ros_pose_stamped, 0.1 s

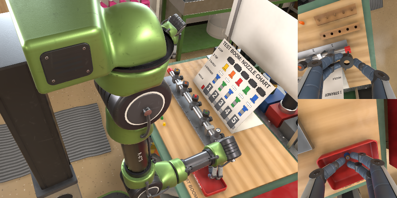R 460 -197 898, -5 -15 -99, -33 -93 16, 7, tips 0 -13 144, 12 15 146, -12 5 144. L 635 444 1044, 0 0 -100, 47 88 0, 23, tips 0 21 145, 12 -19 146, -12 -20 146. Base. Camera -74 -560 1904, 35 61 -70, 88 -47 3
right_pose: {position: {x: 0.4595, y: -0.1969, z: 0.8984}, orientation: {x: 0.982, y: -0.169, z: -0.011, w: 0.079}}
right_gripper: {position: 0.0066}
right_thumb: {thumb_x: 0.0000, thumb_y: -0.0135, thumb_z: 0.1441}
right_index: {index_x: 0.0115, index_y: 0.0149, index_z: 0.1461}
right_middle: {middle_x: -0.0115, middle_y: 0.0055, middle_z: 0.1444}
left_pose: {position: {x: 0.6354, y: 0.4442, z: 1.0444}, orientation: {x: -0.244, y: -0.970, z: 0.001, w: 0.001}}
left_gripper: {position: 0.0229}
left_thumb: {thumb_x: 0.0000, thumb_y: 0.0207, thumb_z: 0.1446}
left_index: {index_x: 0.0115, index_y: -0.0190, index_z: 0.1456}
left_middle: {middle_x: -0.0115, middle_y: -0.0196, middle_z: 0.1455}
base: {forward: 0.0000, left: 0.0000, turn_left: 0.000}

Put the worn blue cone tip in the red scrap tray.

right_pose: {position: {x: 0.4596, y: -0.1961, z: 0.9178}, orientation: {x: 0.982, y: -0.169, z: -0.011, w: 0.079}}
right_gripper: {position: 0.0236}
right_thumb: {thumb_x: 0.0000, thumb_y: -0.0213, thumb_z: 0.1445}
right_index: {index_x: 0.0115, index_y: 0.0209, index_z: 0.1471}
right_middle: {middle_x: -0.0115, middle_y: 0.0195, middle_z: 0.1464}
left_pose: {position: {x: 0.6356, y: 0.4442, z: 1.0445}, orientation: {x: -0.244, y: -0.970, z: 0.001, w: 0.001}}
left_gripper: {position: 0.0083}
left_thumb: {thumb_x: 0.0000, thumb_y: -0.0023, thumb_z: 0.1356}
left_index: {index_x: 0.0115, index_y: -0.0006, index_z: 0.1385}
left_middle: {middle_x: -0.0115, middle_y: 0.0004, middle_z: 0.1375}
